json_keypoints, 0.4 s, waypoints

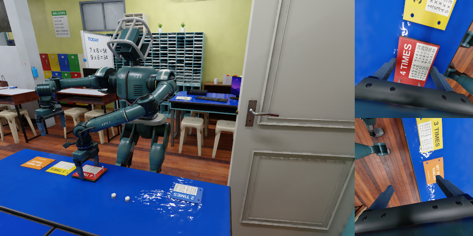R 427 -288 161, 0 0 -100, 100 5 0, 110. L 510 -5 22, 0 0 -100, -100 -4 0, 89. Base. Camera 1062 596 540, -90 -28 -33, -30 95 1
{"right": {"points": [427.6, -287.8, 280.9, 362.4, -290.8, 161.1, 492.3, -284.9, 160.8]}, "left": {"points": [510.3, -4.6, 142.2, 455.7, -6.9, 22.3, 564.8, -2.4, 22.2]}, "base": [0.0, 0.0, 0.000]}

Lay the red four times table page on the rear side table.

{"left": {"points": [510.4, -4.0, 149.0, 458.1, -6.2, 29.0, 562.5, -1.9, 28.9]}}
